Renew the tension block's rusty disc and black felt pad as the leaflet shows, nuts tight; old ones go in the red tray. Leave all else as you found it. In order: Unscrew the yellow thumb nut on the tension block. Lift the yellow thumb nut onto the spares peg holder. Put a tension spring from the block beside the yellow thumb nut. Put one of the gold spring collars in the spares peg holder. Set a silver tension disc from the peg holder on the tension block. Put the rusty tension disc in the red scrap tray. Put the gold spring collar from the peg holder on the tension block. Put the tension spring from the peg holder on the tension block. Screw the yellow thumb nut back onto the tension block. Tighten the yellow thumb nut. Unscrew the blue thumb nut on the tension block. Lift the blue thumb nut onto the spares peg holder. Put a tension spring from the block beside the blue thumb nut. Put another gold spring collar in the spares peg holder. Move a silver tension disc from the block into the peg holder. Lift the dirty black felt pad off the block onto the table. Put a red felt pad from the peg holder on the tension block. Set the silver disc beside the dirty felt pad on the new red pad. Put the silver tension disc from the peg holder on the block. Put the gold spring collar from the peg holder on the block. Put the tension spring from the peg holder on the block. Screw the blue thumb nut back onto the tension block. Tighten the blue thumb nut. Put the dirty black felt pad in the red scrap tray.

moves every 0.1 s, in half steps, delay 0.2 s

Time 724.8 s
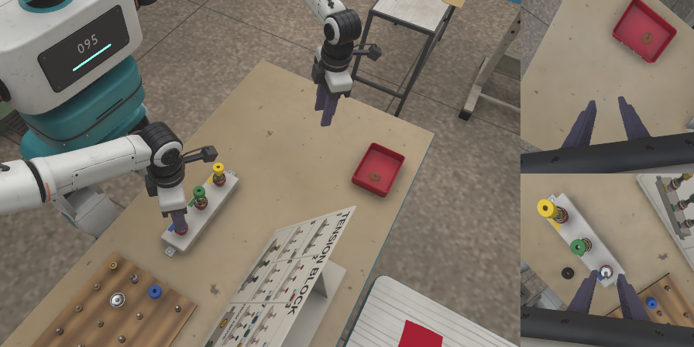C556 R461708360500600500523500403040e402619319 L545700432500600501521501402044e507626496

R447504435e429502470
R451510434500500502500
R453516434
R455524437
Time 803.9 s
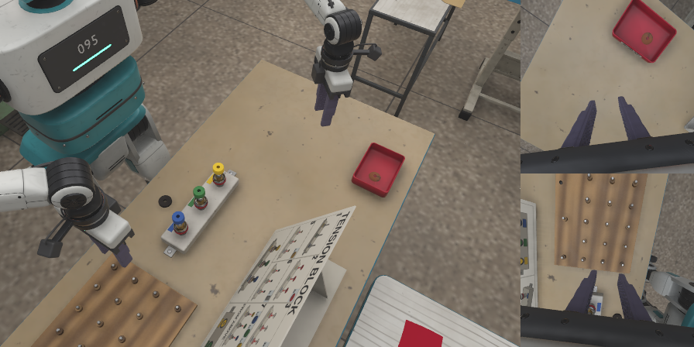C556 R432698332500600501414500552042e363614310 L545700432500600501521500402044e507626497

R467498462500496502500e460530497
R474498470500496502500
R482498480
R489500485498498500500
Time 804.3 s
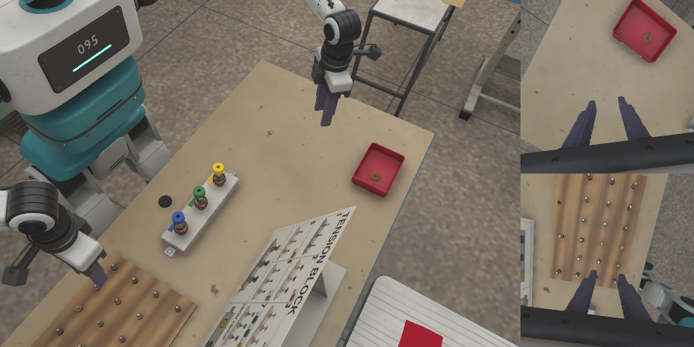C556 R423698322500600500412500548042e350622309 L545700432500600501521501402044e507626497

R494500490
R497500497
hold
hold
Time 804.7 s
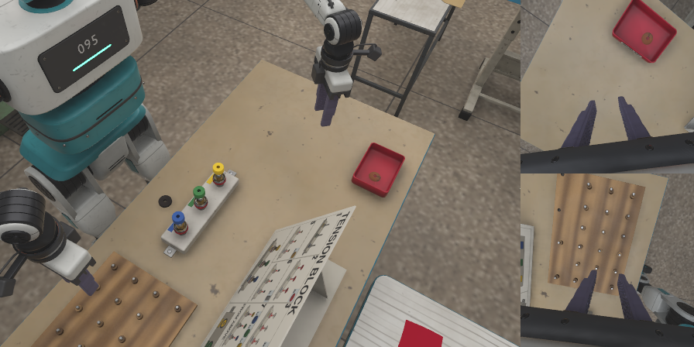C556 R420697319500600500411500546042e346624309 L545700432500600501521501402044e507626497

L495500497
L487498495
L475498491
L464500486
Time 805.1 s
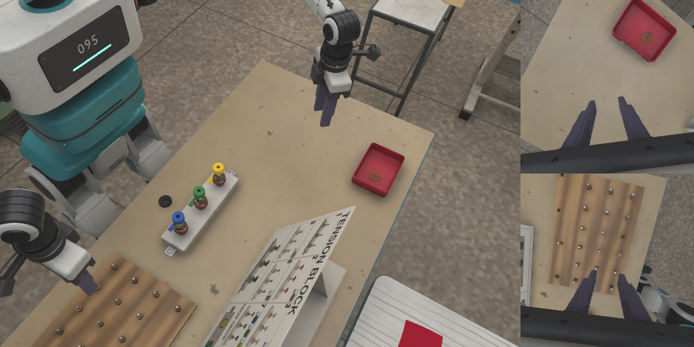C556 R420697319500600500411500546042e346624309 L545700432500600501521501402044e507626496

L453500479
L444498475
L435498471
L425498469500498502500
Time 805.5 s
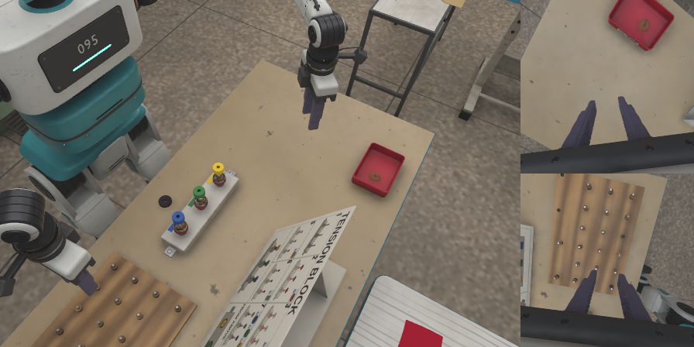C556 R420697319500600500411500546042e346624309 L536700428501600501521500402044e507625497

L417500465
L412500462500498500504e500484480
L412498462e500482473
L416496465e501486469
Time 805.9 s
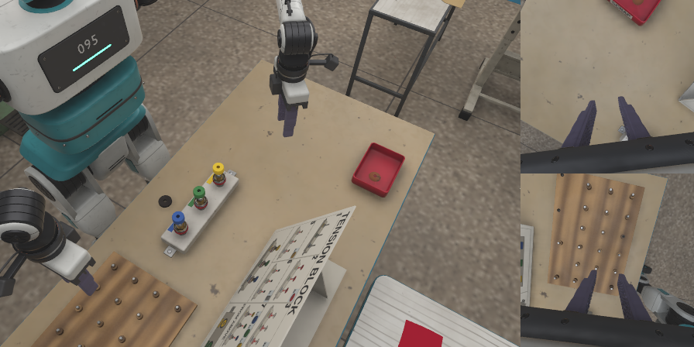C556 R420697319500600500411500546042e346624309 L519700421501600501522500403044e507624496

L417500465e502488464
L418502464500498502500e501488457
L418502464500498502497e500488453
L418500464
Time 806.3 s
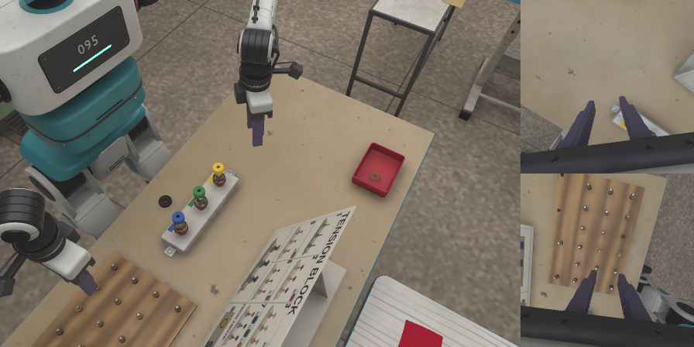C556 R420697319500600500411500546042e346624309 L500700414501600501523501403048e507621488

L418502464
L418508462
L421510460
L423512459500498502500e487492430
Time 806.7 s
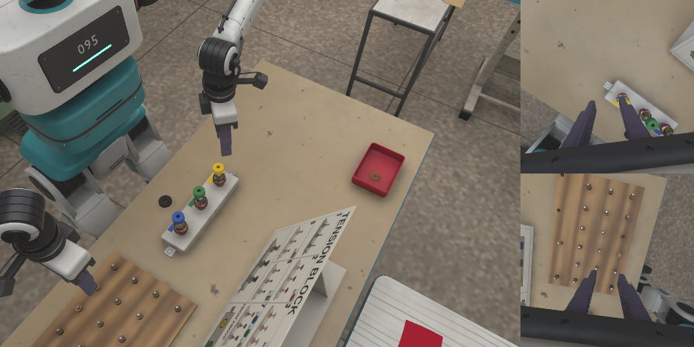C556 R420697319500600500411500546042e346624309 L481700406501600501524501403045e507618476

L424516457
L428520455500500502504
L430522454
L436524455
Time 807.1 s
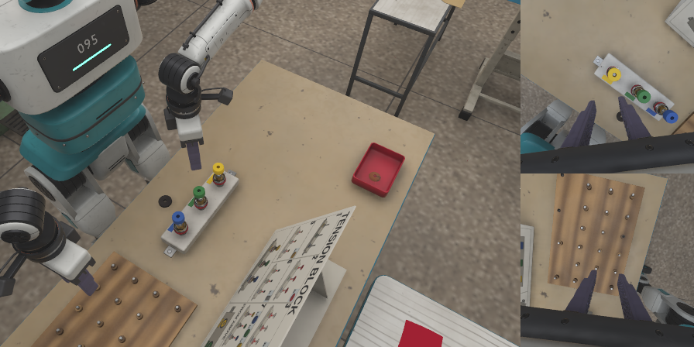C556 R420697319500600500411500546042e346624309 L464703397501600501525501403045e503617460

L443528461498500500497
L450532466
L464542478e478516458
L478550487498500502507
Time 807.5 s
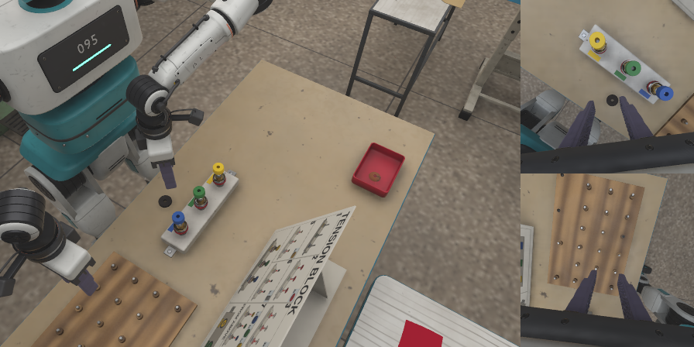C556 R420697319500600500411500546042e346624309 L450709387501600501525501403049e497620444

L489548494
L497544497500500500500
L500540498
L500534498
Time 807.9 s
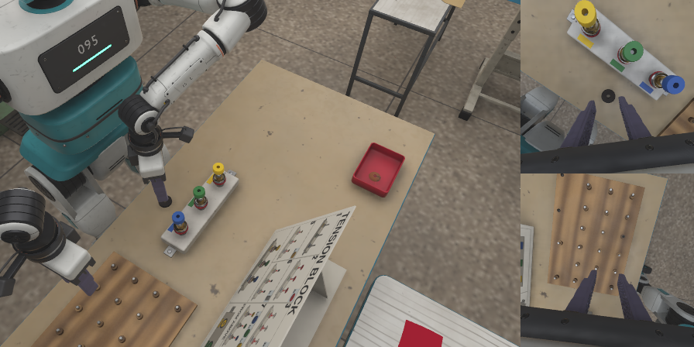C556 R420697319500600500411500546042e346624309 L446719385500600501525500403046e494625437

L500526500
L500522500
L500516498
L500510498
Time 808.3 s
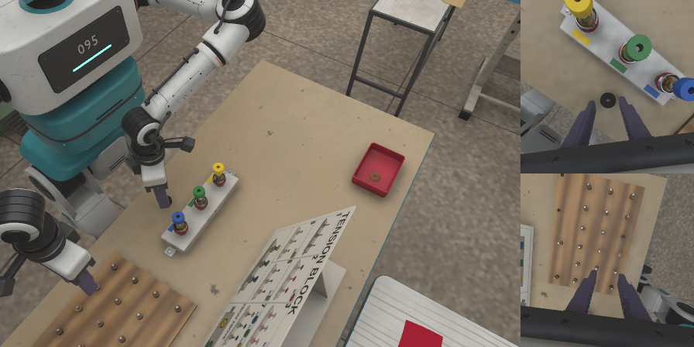C556 R420697319500600500411500546042e346624309 L446726385501600501525501403046e494629435

L500504500
L500502500
hold
hold
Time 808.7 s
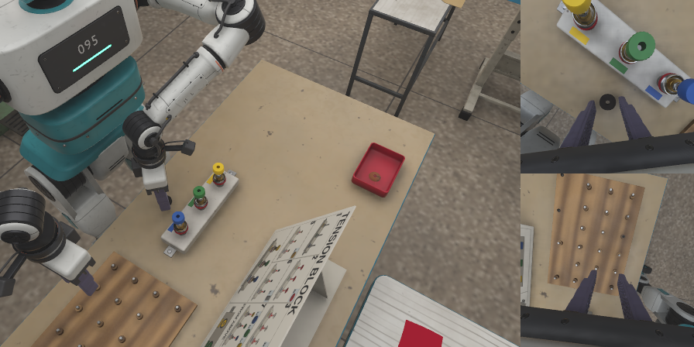C556 R420697319500600500411500546042e346624309 L446729384501600501525501403046e493631434

hold
L500500500
L500502500
L500504500
L500506500
L500510500
L500512500
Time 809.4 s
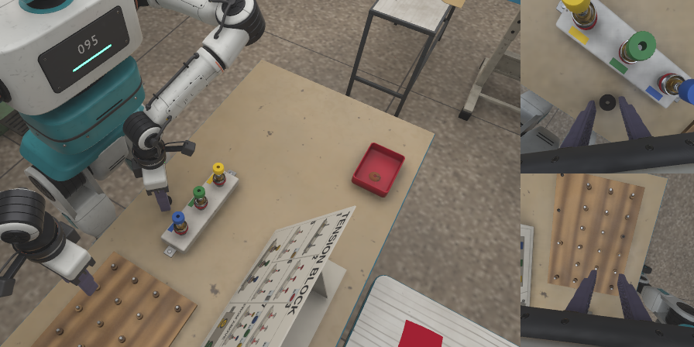C556 R420697319500600500411500546042e346624309 L446729384501600501525501403046e493631434

L500510500
L502508500
hold
hold
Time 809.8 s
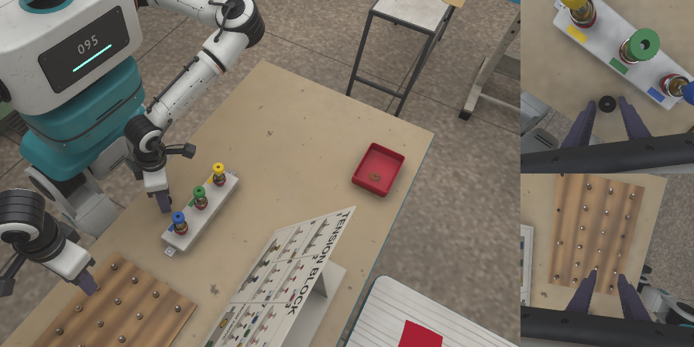C556 R420697319500600500411500546042e346624309 L446731384501600501525501403046e493632434

hold
L500500500500500500480
hold
hold
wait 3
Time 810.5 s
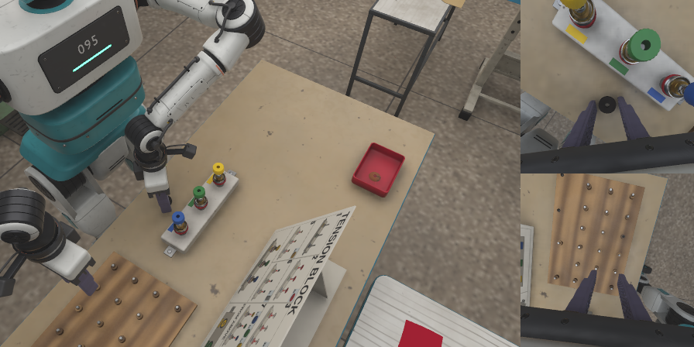C556 R420697319500600500411500546042e346624309 L446731384500600500525500403033e494633434

hold
L500500500500500500504
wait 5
L500496500
L500488500
L500476500e499480504
L500468500e501476506
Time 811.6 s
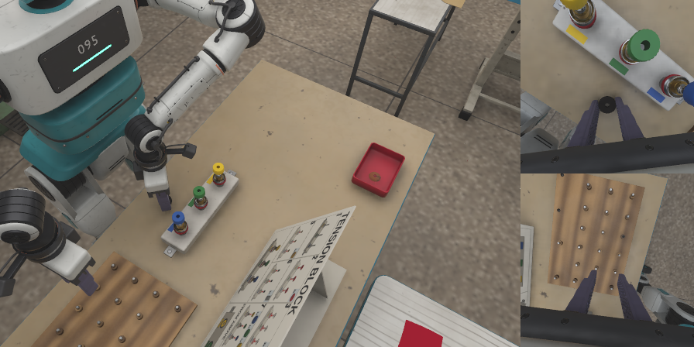C556 R420697319500600500411500546042e346624309 L446731384500600500525500403033e494632434

L502458500e502474509
L502450502
L503440505
L510434510502502500500
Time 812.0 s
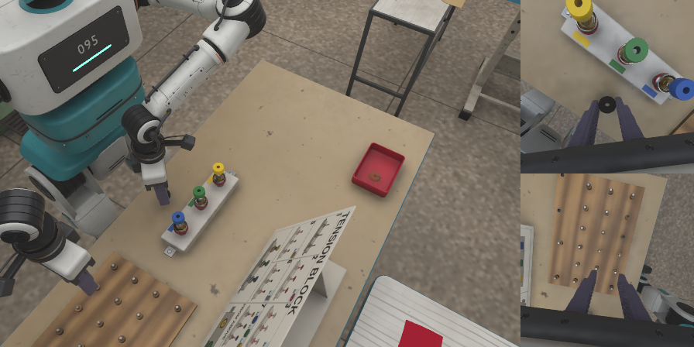C556 R420697319500600500411500546042e346624309 L447723384501600500525500403033e494628435

L530438523502504500500
L547448537500506500500
L560462546500506500500
L566472551502508500500e530484578
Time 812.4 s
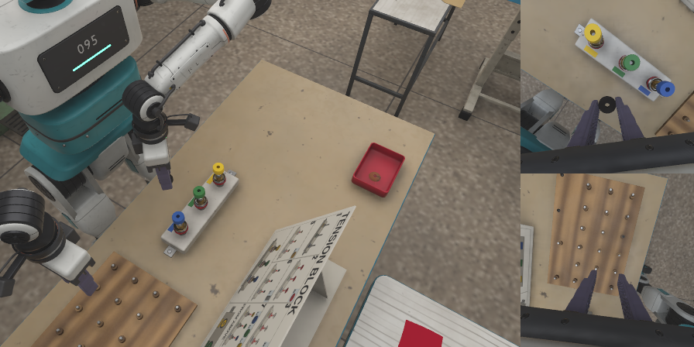C556 R420697319500600500411500546042e346624309 L451709388501600500523500403033e496621442

L570478552502508500500e525488581
L573480551502508498500e521494580
L574482545501510496500e517498573
L578486538501510496500e512500566
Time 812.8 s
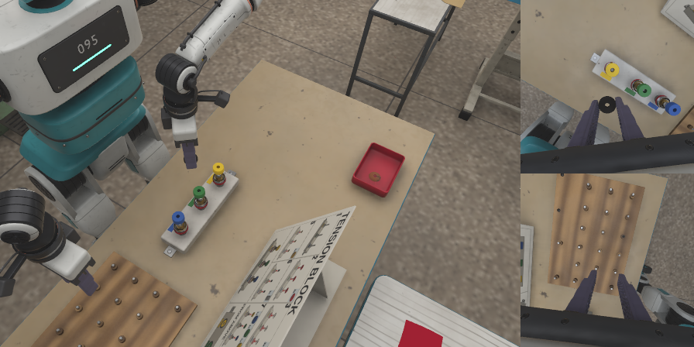C556 R420697319500600500411500546042e346624309 L466703399500600500517500401033e503617460

L581492534503510495500
L581498530501510494500
L586502527502512492500
L588504528502512492500
